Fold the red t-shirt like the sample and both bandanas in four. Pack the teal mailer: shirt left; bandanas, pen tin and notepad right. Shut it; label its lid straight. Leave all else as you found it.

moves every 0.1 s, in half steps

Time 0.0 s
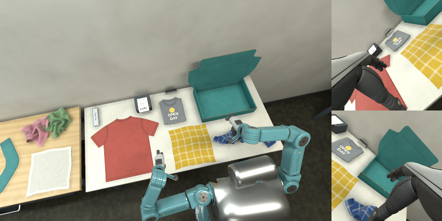C565 R579757342500600500486500599096t515488623i521606624m504606625e651736322 L481783299500600500514500401096t515512623i521394624m504394625e464792236

hold
B500502500
B500507500
B500514501
B500521502
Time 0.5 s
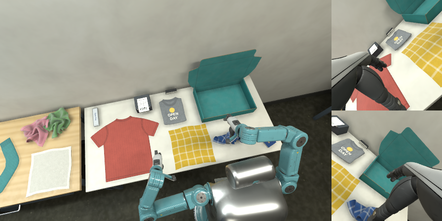C565 R575757342500600500486500599096t515488623i521606624m504606625e648736322 L477783298500600500514500401096t515512623i521394624m504394625e461792236

B500527502
B500533502
B500539502
B500545503
B500550504
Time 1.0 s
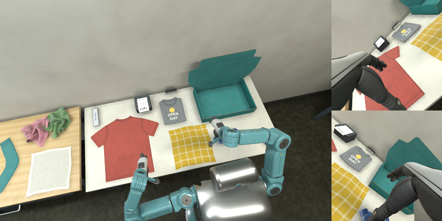C565 R553757338500600500485500599096t515488623i521606624m504606625e627736319 L455783294500600500515500401096t515512623i521394624m504394625e442792232

B500555504
B500559504
B499562504
B499565504
B500567504
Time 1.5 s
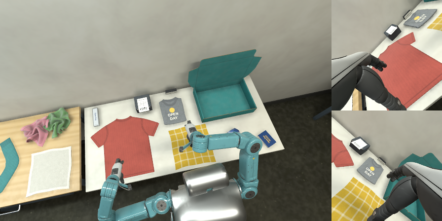C565 R517757332500600500484500599096t515488623i521606624m504606625e593736315 L420783287500600500516500401096t515512623i521394624m504394625e409792224

B500569504
B500570505
B500570505
B500570505
B499569504
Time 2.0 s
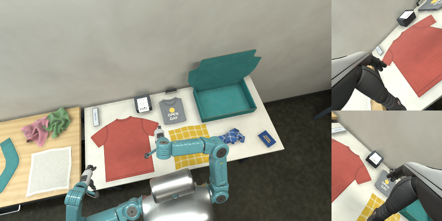C565 R476757326500600500482500598096t515488623i521606624m504606625e552736309 L380783278500600500518500402096t515512623i521394624m504394625e370792215

B499568504
B500565504
B500562504
B500559504
B500555504
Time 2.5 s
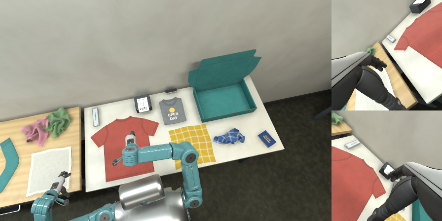C565 R440757318500600500480500598096t515488623i521606624m504606625e515736303 L344783269500600500520500402096t515512623i521394624m504394625e335792206

B500550504
B500545503
B500540502
B500534502
B500528502
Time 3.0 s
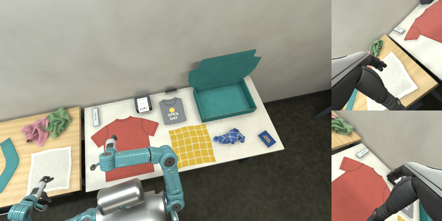C565 R416757313500600500479500598096t515488623i521606624m504606625e491736299 L321783263500600500521500402096t515512623i521394624m504394625e311792200

B500521502
B500515501
B500508500
hold
hold
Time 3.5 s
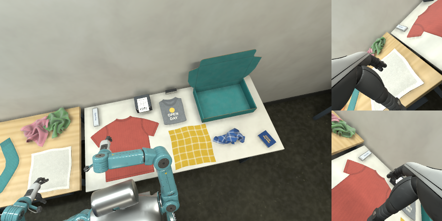C565 R411757312500600500479500598096t515488623i521606624m504606625e483736297 L316783262500600500521500402096t515512623i521394624m504394625e304792198

hold
hold
R506512510500496500500t500502501i500498501m500498500 L505500507500502500500t500498501i500502501m500502500
R516524524500490500500t500507501i500493501m500492500 L512500514500504500500t500493501i500507501m500508500
R526536539500484500500t500511501i500489501m500488500 L522502523500508500500t500489501i500511501m500512500e491498525
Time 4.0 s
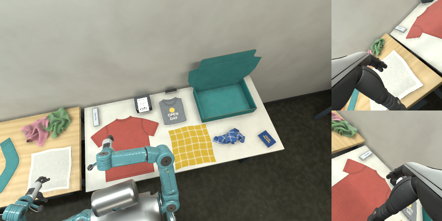C565 R413760316500600500474500597094t515492624i521601625m504602625e486737300 L318783264500600500519500402094t515508624i521399625m504398625e304791199

R534546547500478500500t500512501i500487500m500488500 L527502530500510500500t500488500i500513500m500512500e488496535
R539554553500476500500t500512500i500489500m500488500 L531502533500512500500t500488500i500511500m500512500e489494537
R542556556500476500500t500512500i500489500m500488500 L534502536500512500500t500488500i500511500m500512500
R542556556500476500500t500511500i500488500m500488500 L534504536500512500500t500487500i500512500m500512500
R542554556500474500500t500512500i500488500m500488500 L537506537500512500500t500487500i500512500m500512500
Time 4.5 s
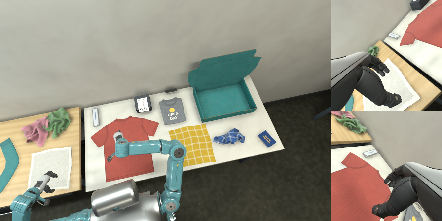C565 R423775330500600500453500589057t515510625i521582625m504583625e502750311 L326784273500600500508500400056t515489624i521418625m504417625e301789208

R542554556500474500500t500511500i500488500m500488500 L537506537500512500500t500489500i500512500m500512500
R543554558500476500500t500510500i500495500m500489500 L537506537502512499500t500490500i500507500m500511500
R544554556500476500500t500508500i500495500m500495500e556550510 L537506537502512499500t500498500i500505500m500505500
R544552556500474500500t500503500i500496500m500497500 L539506538500512500500t500498500i500503500m500503500
R546552555500474500500t500499500i500499500 L539508538500512500500t500501500i500501500
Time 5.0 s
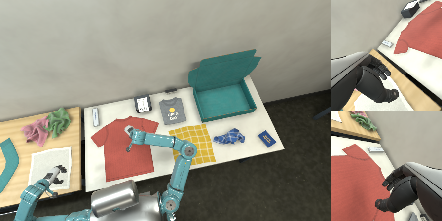C565 R435789345500600500434500575035t515522625i521571626m504571625e517765315 L336785283500600500497500400036t515480624i521428625m504429625e300786217

R545554559498476501500t500504499i500496499m500497499 L540510540499512498500t500495499i500504499m500503499
R547552557500474500500t500502500i500499500m500499500 L540510540499514498500t500499500i500501500m500501500
R547550557500474500500t500505499i500496499m500499499 L542508539502516499500t500496500i500503500m500501500
R547550557500474500500t501508498i500494499m500497499 L542512539502516499500t500490498i500506499m500503499e505486533
R548550556500474500500t500499500i500501500m500501500 L544514538500516500500t500499500i500501500m500501500
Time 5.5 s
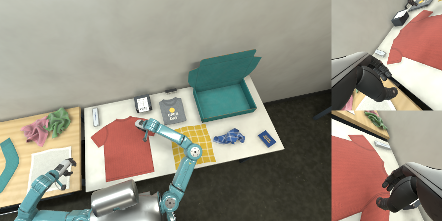C565 R447803360500600499418500557025t516528623i521566624m504569624e527779316 L347789294500600500483500401025t515473623i521434625m504432625e300782228

R550550553502474499500m500501501 L544516540500516500500i500498500m500499500
R548550556502474499500i500504501 L545516542502516499500
R548548554500474500500 L544518540502514499500
R546544550500476500500 L543518537500514500500
R538534541502482499500 L535514529500512500500
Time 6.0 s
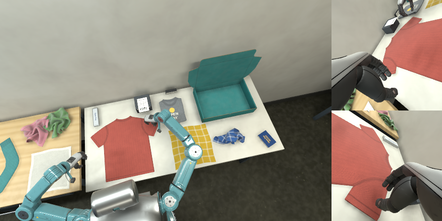C565 R460815374500600500407500537032t515523624i521570625m504570625e528788316 L359793304500600499470499405031t515476624i521430625m504430625e302779240

R525524529502486499500 L524510523502508499500
R512512514 L513504512
hold
L500500500
hold
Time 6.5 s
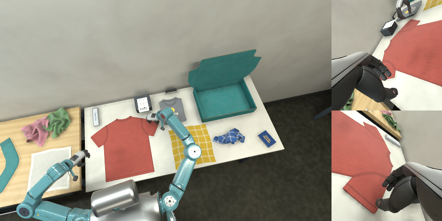C565 R463818377500600500406500533032t515523624i521570625m504570625e527790317 L362794307500600500468500405031t515476624i521430625m504430625e303779243

hold
L497500499
L496498500
L489498500500496500500
L485498500500494500500
Re501500502 L478498500500492500500e497496482
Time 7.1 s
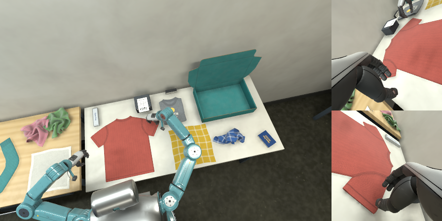C565 R463818377500600500406500533032t515523624i521570625m504570625e527790317 L359794306500600500470500405031t515476624i521430625m504430625e302779241

L473498498503490501500e496494474
L469496497503490501500e496494469
L464496495502488499500e495498467
L457498496501486497500e493504462
L453498495502484495500e494506459
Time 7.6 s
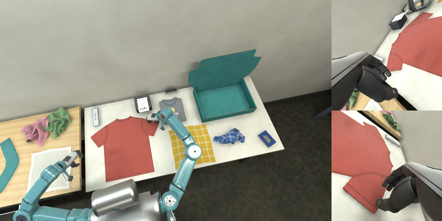C565 R463818377500600500406500533032t515523624i521570625m504570625e527790317 L350793306501600502480502402031t515476624i521430625m504430625e301778233

L451496492504482494500e496506458
L449500491504482494500e497510454
L446504489505482491500e497520454
L445504488506482487500e497530454
L445508488505482485500e498534458
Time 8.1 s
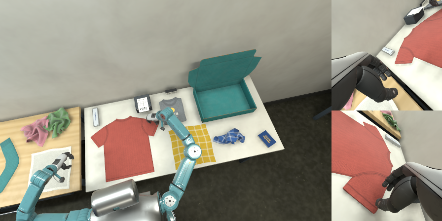C565 R463818377500600500406500533032t515523624i521570625m504570625e527790317 L337793303509599507497507400031t515476624i521430625m504430625e300783221

L450512488506484483500e499540460
L455518490507486480500e500546461
L460522492508488477500e503548464
Re500494500 L469526497507490475500e504560477
L480528504508494473500e504570490
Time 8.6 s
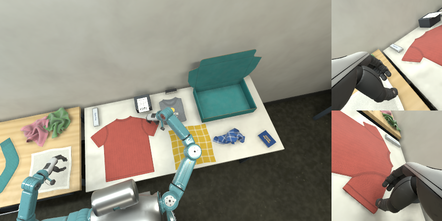C565 R463818377500600500406500533032t515523624i521570625m504570625e527789317 L326798301525596515511512401032t515476624i521430625m504430625e300794212

L491534515511496468500e506584504
L503540525512502465500e509590516
L522534532511508470500e510582526
L537526537510512472500e512572540
L553520546512516471500e515568554
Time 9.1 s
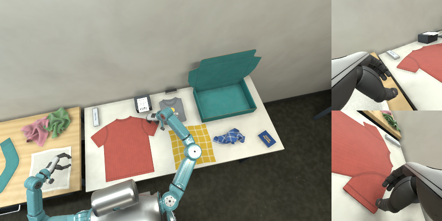C565 R463818377500600500406500533032t515523624i521570625m504570625e527789317 L330805308551583522512519402032t515476624i521430625m504430625e302815217

L568514552513520473500e519560568
L584504554512524476500e523552577
L600492555511528480500e524542587
L612484552513530484500
L625476547514534488500
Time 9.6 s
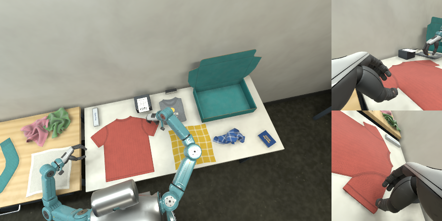C565 R463817377500600500406500533032t515523624i521570625m504570625e527789317 L353804321571569516494528404032t515476624i521430625m504430625e308827237

L498502501500500500500
hold
hold
hold
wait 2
Le488480486
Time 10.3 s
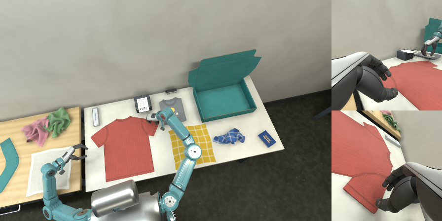C565 R463817377500600500406500533032t515523624i521570625m504570625e527789317 L353804321570569516494528404032t515476624i521430625m504430625e308827237

Le474452467
Le469436456
L499498498e473430459
Le478430466
Le484438470
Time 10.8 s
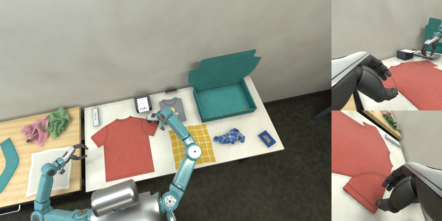C565 R463818377500600500406500533032t515523624i521570625m504570625e527789317 L354805322570569515494527404032t515476624i521430625m504430625e301811228

R500500500 Le489446478
Le493456481
Le496462489
Le497468493
Le498474494
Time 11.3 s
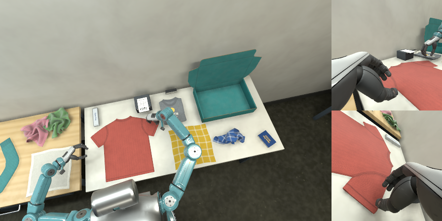C565 R463818377500600500406500533032t515523624i521570625m504570625e527789317 L353805321571569516494528404032t515476624i521430625m504430625e299800224

Le499478492
hold
Le499484496
hold
Le497484499
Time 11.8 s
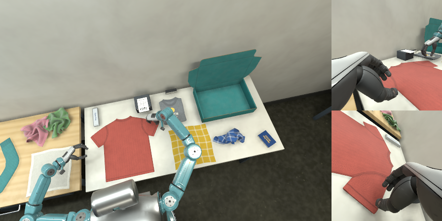C565 R463818377500600500406500533032t515523624i521570625m504570625e527789317 L353805322571569516494528404032t515476624i521430625m504430625e299795223

hold
hold
Le499490498
hold
Re500498500 Le499486498
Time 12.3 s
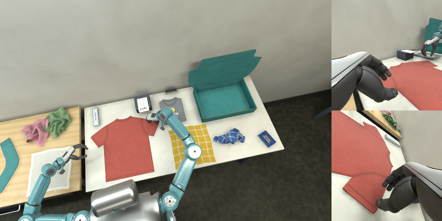C565 R463817377500600500406500533032t515523624i521570625m504570625e527788317 L353804321571569516494528404032t515476624i521430625m504430625e299793222

hold
Re501500502 Le499488498
hold
hold
hold
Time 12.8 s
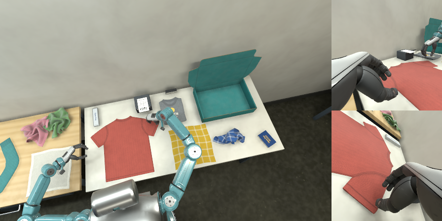C565 R463818377500600500406500533032t515523624i521570625m504570625e527788317 L353805321571569516494528404032t515476624i521430625m504430625e299790222

hold
L509500501500502504500
L520500501502506510500
L534498499504510516500
L542496498506512521500
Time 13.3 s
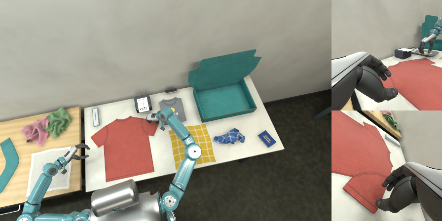C565 R463818377500600500406500533032t515523624i521570625m504570625e527788317 L357805321567573514489528405032t515476624i521430625m504430625e299789225

L550496497505512524500
L554498495505512524500e502474532
L556500495505514524500e502470532
L558498494506514526500
L558498494506514526500
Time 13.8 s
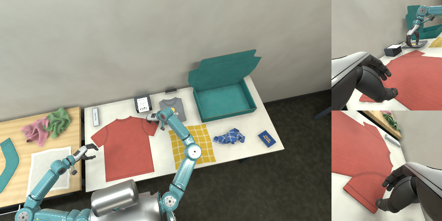C565 R463818377500600500406500533032t515523624i521570625m504570625e527789317 L371805320550586511471529409032t515476624i521430625m504430625e300783233

L562498492508514525500
L563500492507514523500
L563500492505514524500
L563498490505514524500e527454550
L565498489505514524500
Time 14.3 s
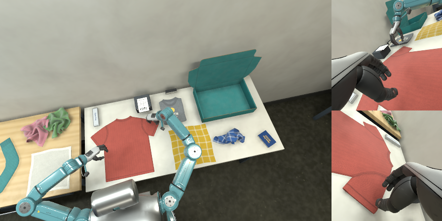C565 R463818377500600500406500533032t515523624i521570625m504570625e527788317 L387805318531595511453525415032t515476624i521430625m504430625e305773246

L565500489506514526500
L566502488505514524500
L568500488505516522500
L568500488503518518500e550454549
L568504488501524513500
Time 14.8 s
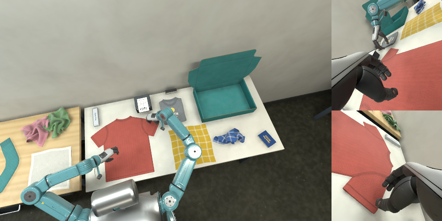C565 R463818377500600500406500533032t515523624i521570625m504570625e527789317 L404805315512599512437517424032t515476624i521430625m504430625e316761260

L568506486499526507500
L569508485498528505500
L571510484496528506500
L573516483496528506500e554488547
L574518481496528506500
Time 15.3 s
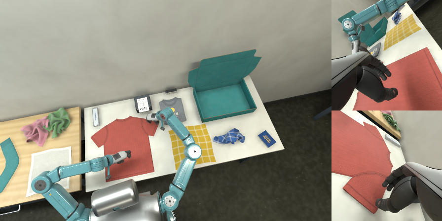C565 R463818377500600500406500533032t515523624i521570625m504570625e527788317 L423808311507600507419510442032t515476624i521430625m504430625e330757273

L576518480498528505500
L578520479497528503500
L580522479495528504500
L579522477496528506500e574510544
L577524477498528505500e575508537
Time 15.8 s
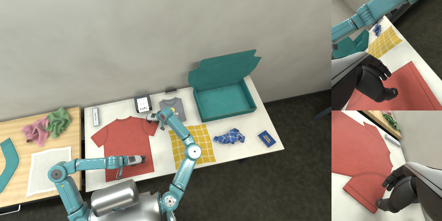C565 R463818377500600500406500533032t515523624i521570625m504570625e527788317 L443813305503600502406503465032t515476624i521430625m504430625e348758286

L573522479497526503500
L560518482497520503500
L542514487499514503500
L523506493
L507502497500502500500
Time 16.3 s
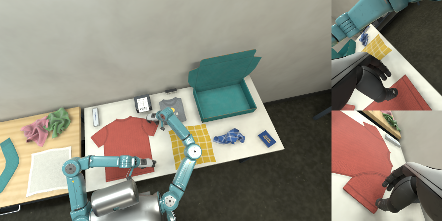C565 R463818377500600500406500533032t515523624i521570625m504570625e527789317 L457818300500600500402500481032t515476624i521430625m504430625e362761292

hold
hold
R498516501 L500514500
R498530501 L500530500
R498538501 L500536500
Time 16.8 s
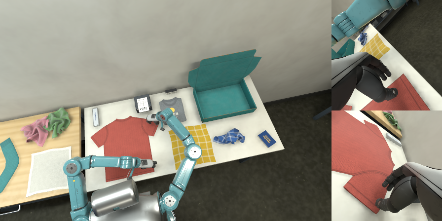C565 R462822377500600500406500533032t515523624i521570625m504570625e527790317 L457822300500600500402500481032t515476624i521430625m504430625e362763292

R498536501 L500536500
R498534501 L500536500e504510505
R498534501 L500534500e506508504
R498522501 L502520499e503506503
L500508500e503502501
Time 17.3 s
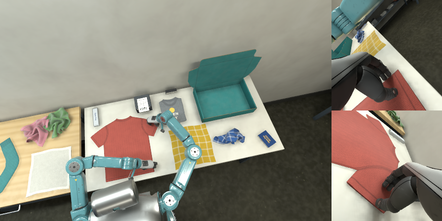C565 R462829377500600500406500533032t515523624i521570625m504570625e528794316 L457829300500600500402500481032t515476624i521430625m504430625e363765294

Le500500500
hold
hold
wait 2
R497498499
hold
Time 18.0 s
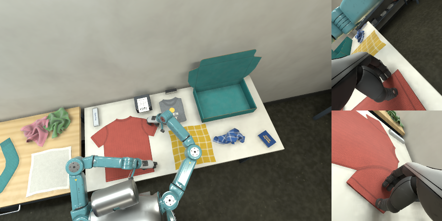C565 R462829377500600500406500533032t515523624i521570625m504570625e528794317 L457829300500600500402500481032t515476624i521430625m504430625e363765294

hold
hold
R500502500
R500506500 L500504500
R501508502 L500506500
R501508502 L500508500
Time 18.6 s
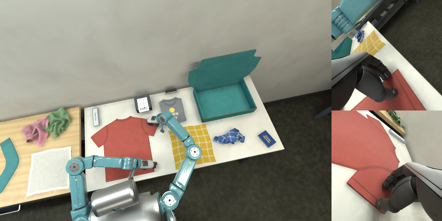C565 R461830377500600500406500533032t515523624i521570625m504570625e528794317 L457830300500600500402500481032t515476624i521430625m504430625e363766294

R500506500 L500506500
R499506498 L500506500
R500508500
R500510500 L500504500
hold
R502510499t500501500
Rm500501500 L500506500
Li500499501
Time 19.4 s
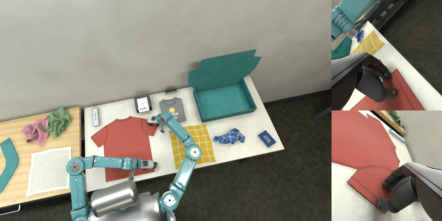C565 R461831377500600501406499533032t515523624i521570625m504570625e528795316 L457831300500600500402500481032t515477624i521430625m504430625e363766294

Lt500500501
Lm500499501
Ri500501500
R501510502501500502500t500505500i500495500m500495500 L498506501499500498500t501495500i500506500m500505500
R498510501500500506500 L496506500500500496500t501494500
R496510501500500506500 L494506500500500496500t501493500i500507500m500506500
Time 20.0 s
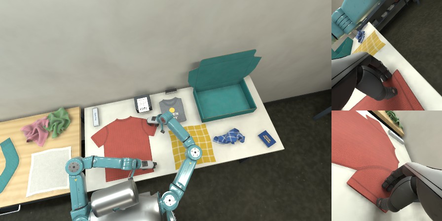C565 R461831377497600501406497533025t514526624i521566625m504566625e529795316 L457830300502600500402502480024t515474625i521435626m504434625e362766294

R497510503t501504500i500495500m500495500 L494506500t501494500i500507500m500505500
R497508503501500502500i500495500m500495500 L494506500t500494500i500507500m500505500
R494508502t501503500i500495500m500495500 L496506500t500494500i500507500m500505500
R494508502t500504500i500495500m500495500 L496506500t500494500i500507500m500505500
R494508502i500495500m500495500 L494504500t501494499i500507499m500505500
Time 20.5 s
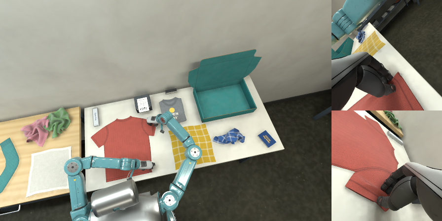C565 R460830378496600502406496533015t515530624i521560626m504560625e528796316 L455830300502600500402502480009t514466625i521445626m504441626e360766294

R495508504t500504500i500495500m500495500 L494504500t501493500i500508499m500505500
R495508504t500504500i500494500m500495500 L494506500t501494500i500507499m500505500
R496508501i500494500m500495500 Lt501494500i500506499m500505500
R494508502t500504501i500494500m500495500 L494506500t500492499m500506499
Rt500504500i500494499m500495500 Lt500497499i500503499m500506499
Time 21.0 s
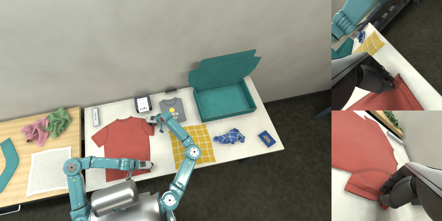C565 R458830378496600502406496533003t515534625i521552626m504553626e527796317 L454830300503600500402503480000t515462626i522449626m504447626e359766293

R498510501t501505500i500494498m500494499 Lm500506499
Rt501507500m500494500 Lt500494498i499504499m500501499
Rt501508498i500495499m500498499 Lt502483494i499511496m500504497
Rt502520493i498488495m501494496 Lt503471488i498518492m501507495
Rt504532486i497479490m501490494 Lt504464483i497523488m501510494
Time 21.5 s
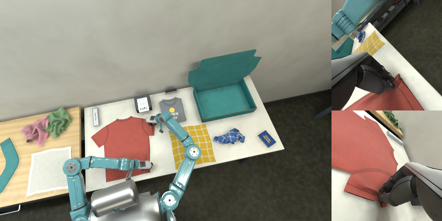C565 R458830378496600502406496533000t514536625i520549625m504549625e527796317 L454830300502600500402502480000t515462625i521449626m504450625e359767293

Rt504534484i497477488m501489494
R501510502t505534484
hold
hold
hold
R498500501 L498502501499500498500
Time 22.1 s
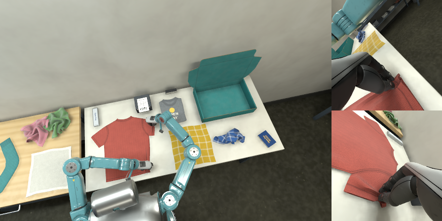C565 R458830378496600502406496533000t514536625i521549625m503547625e527796317 L454830300502600500402502480000t515461625i522448626m505449625e359767293

R496490500499498498500 L498498501501500497500
R491476499499496498500 L496494500502500495500
R486462497500494500500 L495488498501500493500
R481458497499494498500 L493486499501500491500
R477460496499494498500 L491486499501500493500
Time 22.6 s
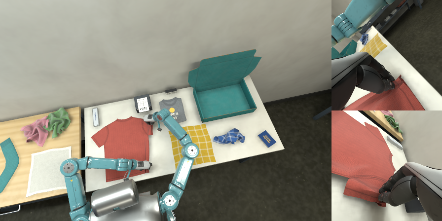C565 R455822378498600501404497529000t514536625i521548625m503547625e524792319 L453828300508600501402508480000t515460625i522448626m505449625e355767293

R474462495499496498500 L491488499501500493500
R472462494499496498500 L490488497501500493500
R467466494499494498500 L490488497501500491500
R465468495499494498500 L488488498501500491500
R463470493499494498500 L488490498501502493500
